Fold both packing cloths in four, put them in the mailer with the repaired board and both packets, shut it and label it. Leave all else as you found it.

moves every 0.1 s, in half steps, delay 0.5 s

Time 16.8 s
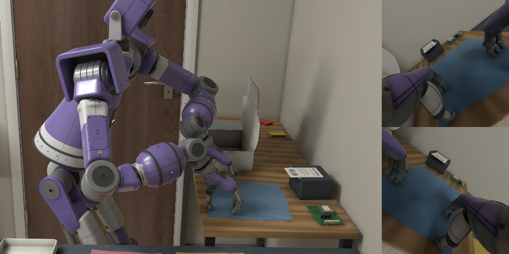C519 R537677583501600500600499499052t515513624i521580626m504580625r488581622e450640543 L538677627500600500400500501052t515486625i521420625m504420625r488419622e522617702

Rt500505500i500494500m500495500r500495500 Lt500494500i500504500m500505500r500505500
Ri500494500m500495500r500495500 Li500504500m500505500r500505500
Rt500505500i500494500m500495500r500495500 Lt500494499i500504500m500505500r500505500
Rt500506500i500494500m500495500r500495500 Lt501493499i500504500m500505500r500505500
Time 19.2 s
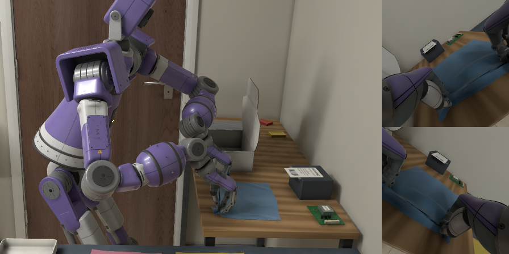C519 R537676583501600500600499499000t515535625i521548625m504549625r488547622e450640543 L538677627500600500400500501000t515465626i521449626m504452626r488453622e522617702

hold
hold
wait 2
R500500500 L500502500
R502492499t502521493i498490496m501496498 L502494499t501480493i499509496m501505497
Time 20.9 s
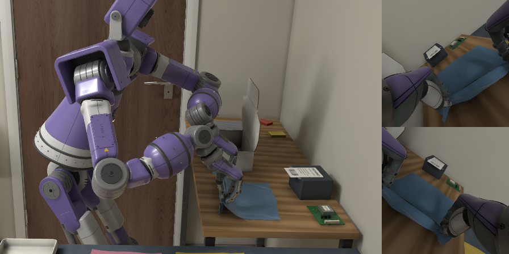C519 R541666583498600500600502499000t514537625i519549625m504549625r488547622e456638542 L542667627498600500400498501000t516464625i520451625m504454625r488453622e524612703

R540500502499500504500 L535500499500500506500
R539508500499500504500 L535506499500500506500
R537520499500500506500 L535516501
R534524497500500506500 L534520503499500504500
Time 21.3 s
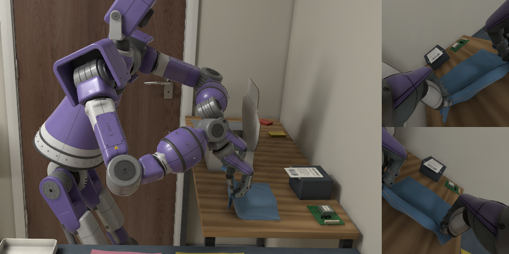C519 R548662583493600500600507499000t514537625i519549625m504549625r488547622e465636545 L549663627493600500400493501000t516464625i520451625m504454625r488453622e526607703

R532528498 L532524504500500506500
R529528501501500504500 L530528503
R525530502499500504500 L527530501501500504500
R521526501499500502500 L523530500501500504500
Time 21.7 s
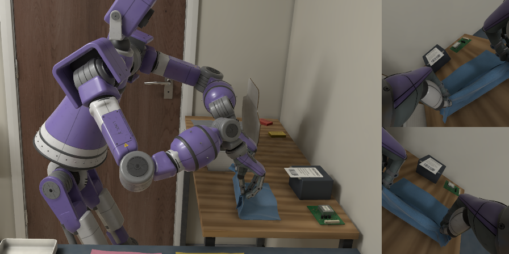C519 R556663583489599500599511499000t514537625i519549625m504549625r488547622e474634549 L557663627488599501401488501000t516464625i520451625m504454625r488453622e527606702

R516524498499500502500 L517526502499500502500
R510518499501500502500 L511518501499500502500
R506512498 L508514500
R503506497 L506508498
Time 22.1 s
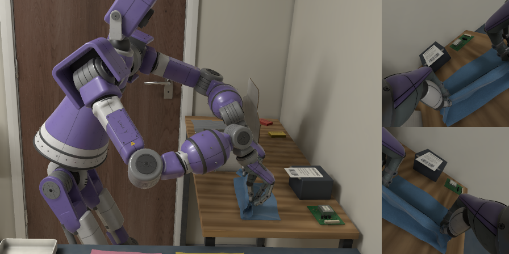C519 R563668583485599500599515499000t514537625i519549625m504549625r488547622e479634553 L563669627485599501401485501000t516464625i520451625m504454625r488453622e526607701

hold
hold
hold
hold
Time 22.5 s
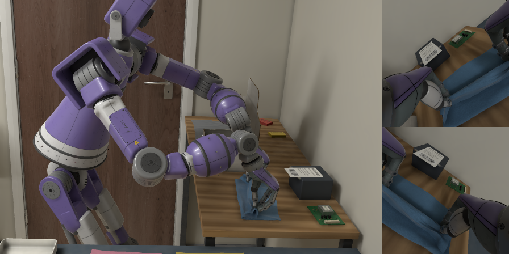C519 R566673583483599500599517499000t514537625i519549625m504549625r488547622e482634556 L567673627482598500402482501000t516464625i520451625m504454625r488453622e526609699

hold
hold
hold
hold
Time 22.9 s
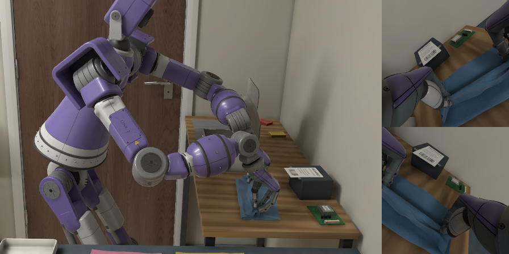C519 R566673583483599500599517499000t514537625i519549625m504549625r488547622e482634556 L567674627482598500402482501000t516464625i520451625m504454625r488453622e526610698

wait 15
R500500500499500498500t503518493i501490496m500497498r500502500 L500500500499500498500t501481493i500507497m500503498r500498500
R500500500500500494500t502507497i502501500m500506500r500508500 L499500498500500494500t500492497i500497500m500493500r500492500
R498500501499500490500t501494499i502513500m500512500r499520502 L498500499501500487500t499505498i500486501m500486500r499480502e501498504
R498502499500500485500t501488500i501517500m500516501r500514500 L498500499500500484500t499509499i500486500m500484500r500486500e502498506
R498502501500500484500t500487501i500515500m500513500 L498502499500500484500t500512500i500483499m500486500
R496502501500500484500r500505499 L498502499500500484500t500507500i500490499r500495499
R498502501502500483500t500498500i500502500 L498502499500500484500t500502500i500496500
R500502500502500483500 L500504500500500484500
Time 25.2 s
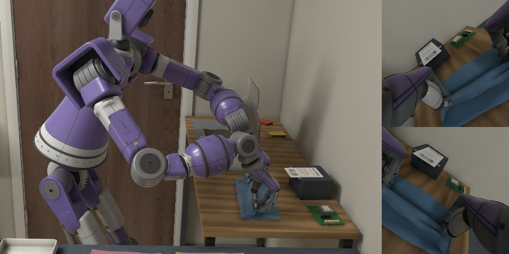C519 R566673582486599500599514499000t515539624i521552626m504552625r488552622e481634556 L567674627485599501401485501000t516464625i521450626m504450625r487448622e526610699

R502502501500500484500 L502504501500500484500
R506502500500500484500 L504502501499500482500
R508504500500500484500 L506500500499500482500
R510502499500500484500 L510500499502500483500
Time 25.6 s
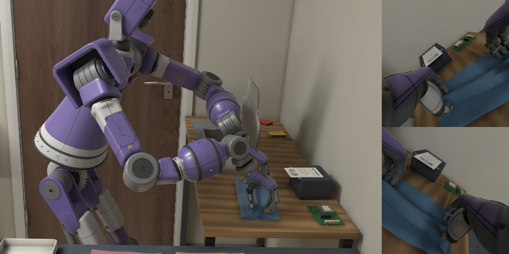C519 R566674582498600499600502499026t515526624i521567626m504567625r487566622e476637554 L567674627498600500400498501026t515474624i521432625m504433625r487434622e526611700

R512500499500500484500 L516500500500500485500
R516498500500500484500 L520498499500500484500
R519500501500500484500 L522498498500500484500
R521498503500500485500 L522498498500500485500e502498491
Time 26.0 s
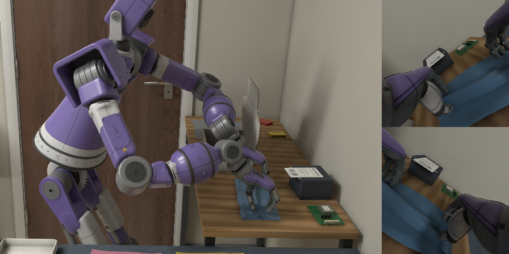C519 R567674583510599500599490499026t515526624i521567625m504568625r487568622e471640553 L568675627511599500401511501026t515474624i521433625m504433625r487432622e525612700

R523498502501500487500 L522500498501500487500
R525498502501500487500 L522498498499500488500
R525500500499500490500 L523502500499500490500
R524500498500500492500 L525500502500500492500
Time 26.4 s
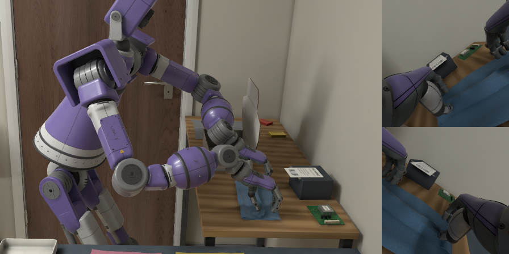C519 R571674583522598500598478499026t515526624i521567625m504568625r487568622e468641553 L573674626523597500403523501026t515474624i521433625m504433625r487432622e524614700

R520500499500500492500 L521500501500500494500
R518502497500500494500 L519500501500500494500
R514500498501500496500 L513500501500500494500
R510500499499500496500 L509498502
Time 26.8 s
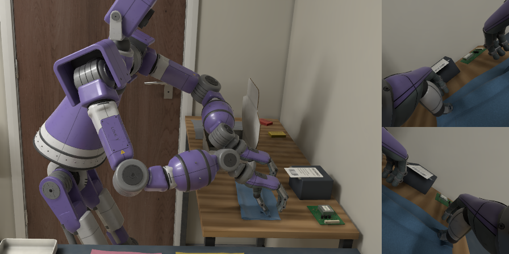C519 R576674583531595500595469499026t515526624i521567625m504568625r487568622e469643556 L578674626531595500405531501026t515474624i521433625m504433625r487432622e524614698

L504500501
hold
hold
R500500500
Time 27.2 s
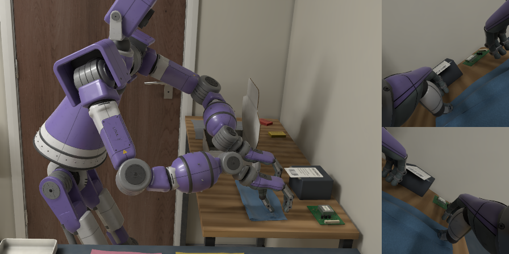C519 R581674582536593500593464499026t515526624i521567625m504568625r487568622e470643557 L582674626536593500407536501026t515474624i521433625m504433625r487432622e524615697

Rt500503500i500497500m500498500r500496500 L500498500t500497500i500502500m500502500r500504500
R499492498501502504500t500506500i500495500m500492500r500494500 L498492501499500504500t500492500i500508500m500508500r500506500
R497484497500502508500i500495500m500490500r500494499e511484487 L497486503498500509500t500497500i500502500m500501500
R495482497501500512500t500505500i500494500m500495500r500494499e516480483 L491484504500500515500t501486496i500507498m500503499r500505499
R489484499501500518500t500504500i500494500m500497500 L483486505501500518500t500498500i500504500m500504500r500505500
R484490500501500520500t500504500 L471492501499500521500t500499501m500504501e506484509
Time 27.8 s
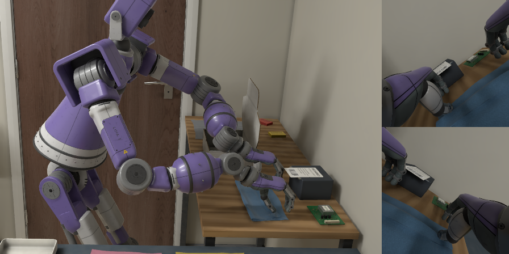C519 R582674582537593499593463499026t515526624i521567625m504568625r487568622e471643558 L583674626537593500407537501026t515474624i521433625m504433625r487432622e524615697

R480494501499500521500t500505499i500497499m500497500r500494500 L465498499499500521500t499502502i500502501m500504501e503486505
R477500500499500521500t500501500i500499500m500499500r500499500 L461502500501500520500t500495499i500504499m500502499
R475502500501500520500 L461504502501500520500t502482493i499511496m500506497
R475512500501500518500t500499500i500501500m500501500 L469512502501500518500t500500501i500499500m500501500
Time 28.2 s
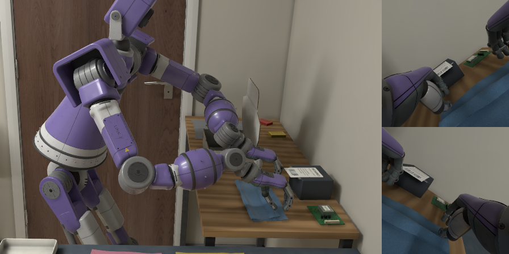C519 R581671582532595500595468498013t515532624i521561626m504559625r487561621e473640556 L582672627532595500405532501014t515467623i521438625m504437625r487438622e525613699

R480516501500500515500 L481518499500500515500t500505502m500499501
R486518502501500510500 L489518499501500510500
R492516502500500506500 L493514498500500506500i500499501
R496508501 L496508499t500501500
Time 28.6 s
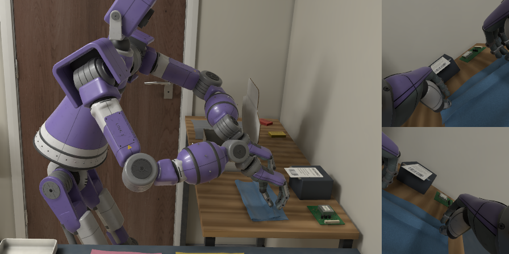C519 R576670582518598500598482498005t515537624i521557625m504557625r487556621e475637554 L574671627517598500402517501006t515464624i521443625m504442625r487442622e525610700

hold
L500500500
hold
R500502500
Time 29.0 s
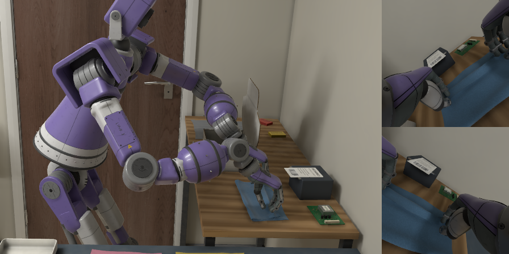C519 R571673582507600500600493498007t515536624i521557625m504558625r487558621e475637554 L569674627506600500400506501005t515463624i521443625m504443625r487442622e525611701

R500506500 L502504499
R500510500 L504506501
R500510500 L504508501
hold
R500504500 L500504500
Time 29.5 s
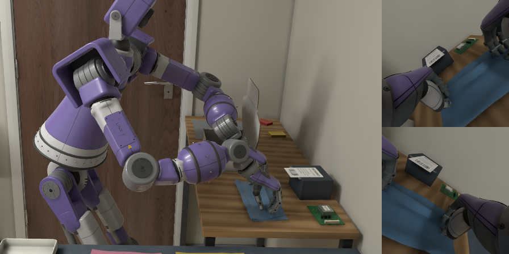C519 R571674582506600500600494498007t515536624i521558625m504558625r487558621e475637554 L569675627505600500400505501006t515464624i521443626m504443625r487442622e525612700

R500504500 L500504500
R500506500 L500504500
Rr500499500 L500504500
R500504500t500504499i500498499m500499499r500495500 L500506500
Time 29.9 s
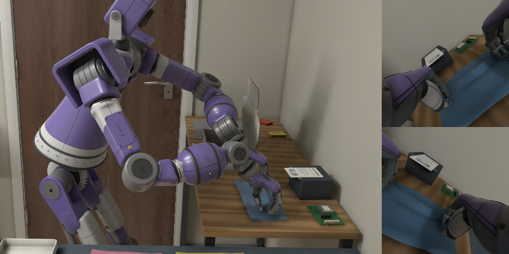C519 R571676582506600500600494498007t515536624i521558625m504558625r487558621e475638554 L569676627505600500400505501006t515464624i521443626m504443625r487442622e525612700

R500506500t500508498i500496499m500498499
Rm500498499
Rt501506498i500497499 Li501500499
Rt501503499m500499500
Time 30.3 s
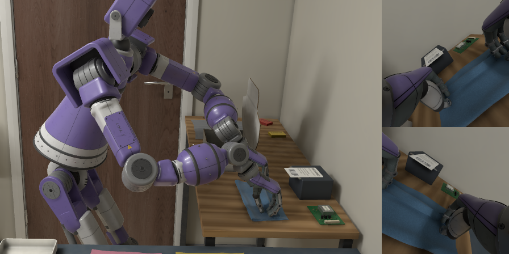C519 R571677582506600500600494498007t515536624i521558625m504558625r487558621e475638555 L569677627506600500400506501006t515464624i521443626m504443625r487442622e524613700

Rt501500500i500499500r500499500 L500504500
Rt500499501 Li500499500
Rt500498501i500501501m500501501r500500501 Lt500504501i500495501m500495501r500496500
Rt499490502i500509502m500508502r500509502 Lt500511500i500489500m500488500r501491499
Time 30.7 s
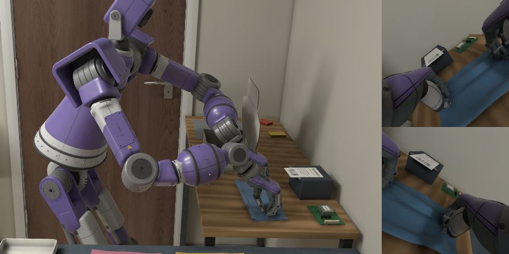C519 R571677582506600500600494498000t515542622i521555624m504556624r487553621e475638555 L569677627506600500400506501006t515464624i521443626m504443625r487442622e524613700

Rt499474502i500522502m500522502r500520502 Lt500519500i499482499m500482500r500486500
Rt499465502i500527502m500526502r500530500 Lt500527499i499477498m500478499r500483500
Rt500467500i500529499m500527499r501523499 Lt500531499i499481500m500479500
Rt500472499i500521498m500520498r501512499 Lt501534497i500486501m500478499r500483500
Rt500479498i500509499m500510499r500509499 Lt501527496m500490500
Rt500486498i500501500m500501500r500506499 Lt501517497i501498501m500499501
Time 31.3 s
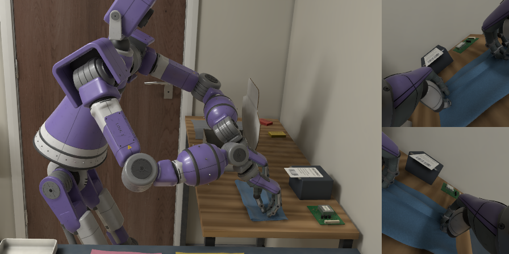C519 R571677582506600500600494498000t516541623i521555625m504557625r487554622e475638555 L569677627506600500400506501012t515465624i521438625m504438625r487438622e524613700

Rt500496499i500497500m500499500r500503499 L500500500500500500500t500505499m500504501
R500504500t500512501i500495500m500498500r500497500 L500500500t499500500
Rt501522501i500491500m500496500 Lt499495502
Rt500505501i500498500m500499500r500501500 L502502499t499488503
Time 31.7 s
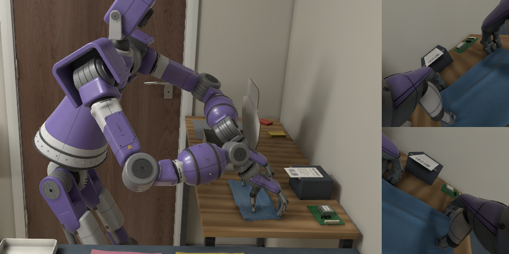C519 R571676582506600500600494498066t515507624i521589625m504589625r488584622e475638555 L569677627505600500400505501070t515497623i520413625m504411625r487419622e524613700

R500504500t501508501i500495500m500496500r500497500 L502504499t500485503
Rt501511500i500492500m500494500r500492500 Lt500483502
Rt500508500i500493500m500495500 Lt501486501
Rm500496500r500494500 L502506501t501489501
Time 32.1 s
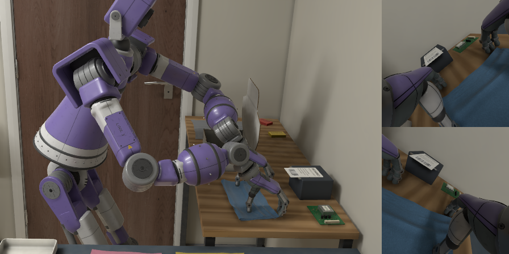C519 R571677582505600500600495498077t515497623i521588625m504591625r488588621e475638555 L569677627505600500400505501087t515512620i521411626m504410625r487411622e524613700

R502504499i500498500m500496500r500494500 Lt501490501
L502504501
Rt500501500r500496500
Ri500499500m500498500r500497500 L502504501t501496500
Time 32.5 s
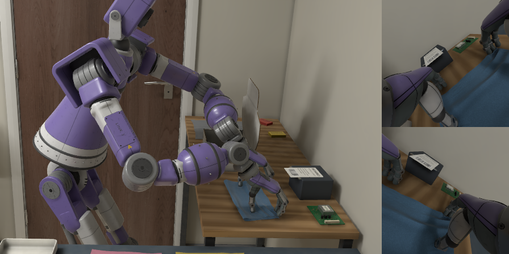C519 R571676582505600500600495498058t515510625i521580625m504586625r488583622e475638555 L569677627505600500400505501074t515500624i521411626m504410625r487411622e524613700

hold
Lt501499500
Rr500499500
Lt500501500
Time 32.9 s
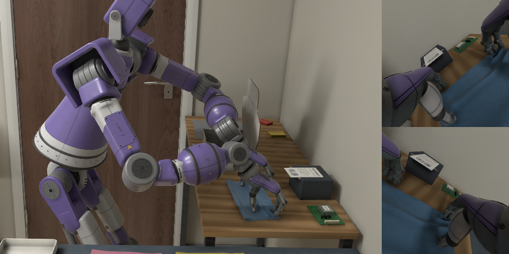C519 R571676583505600500600495498049t515514624i521576625m504580625r488575622e475638555 L569677627504600500400504501067t515493624i521411626m504410625r487411622e524613700

L500504500t500502500
Rm500499500 Lt500502500
Lt500503500
Lt500504500
Ri500499500
Rt500501500 Lt501504500
Rt500498500i500504500m500504500r500505500 Lt501504500
Rt500492501i500513501m500511501r500514501
Rt500488500i500517500m500514500r500516501
Rt500487500i500513500m500511500r500515500
Rt500489499r500510499
